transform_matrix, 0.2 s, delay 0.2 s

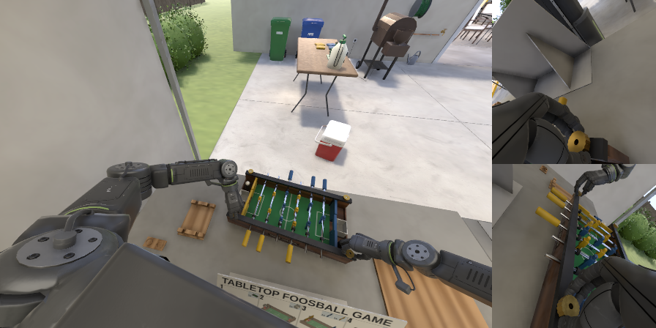R 401 -260 102, 1 0 -100, 31 95 0, 17, tips 11 23 104, 20 54 105, 5 53 105, -9 35 47, -18 35 43. L 387 189 102, 0 0 -100, 77 63 0, 18, tips 12 -23 104, 20 -54 105, 5 -53 106, -9 -34 47, -18 -35 43. Base. Camera 129 26 747, 62 24 -75, 36 -93 0
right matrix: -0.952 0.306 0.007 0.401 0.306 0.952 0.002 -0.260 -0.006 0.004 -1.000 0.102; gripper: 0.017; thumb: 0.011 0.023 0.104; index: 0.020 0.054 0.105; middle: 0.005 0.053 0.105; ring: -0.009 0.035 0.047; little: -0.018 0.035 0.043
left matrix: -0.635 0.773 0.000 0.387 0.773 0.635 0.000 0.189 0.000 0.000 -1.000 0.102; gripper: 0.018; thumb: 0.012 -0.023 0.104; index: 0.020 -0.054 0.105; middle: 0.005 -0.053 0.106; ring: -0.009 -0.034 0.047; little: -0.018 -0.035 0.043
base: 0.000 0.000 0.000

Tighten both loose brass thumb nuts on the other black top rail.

right matrix: -0.952 0.306 0.006 0.400 0.306 0.952 0.003 -0.260 -0.005 0.004 -1.000 0.103; gripper: 0.002; thumb: 0.017 0.038 0.100; index: 0.018 0.045 0.102; middle: 0.005 0.048 0.103; ring: -0.009 0.036 0.047
left matrix: -0.635 0.772 -0.001 0.386 0.772 0.635 0.001 0.189 0.001 0.000 -1.000 0.102; gripper: 0.003; thumb: 0.015 -0.037 0.100; index: 0.019 -0.046 0.103; middle: 0.004 -0.044 0.101; ring: -0.009 -0.035 0.047
